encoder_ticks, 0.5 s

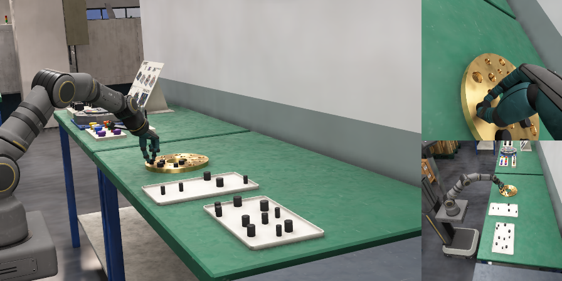R joints -25 41 17 74 -28 30 24, 543 359 33, 1 1 -100, 86 51 2, 4, tips 13 27 104, 13 50 106, 6 36 55. Torso joints 475. Base. Camera 71 -1336 441, 37 91 -20, 92 -38 -5
1764,2516,2247,2892,1727,2391,2321,4,13,27,104,13,50,106,6,36,55,475,0,0,2048

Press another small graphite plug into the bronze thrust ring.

1758,2524,2240,2895,1723,2379,2328,0,13,36,102,15,40,102,6,38,53,475,0,0,2048
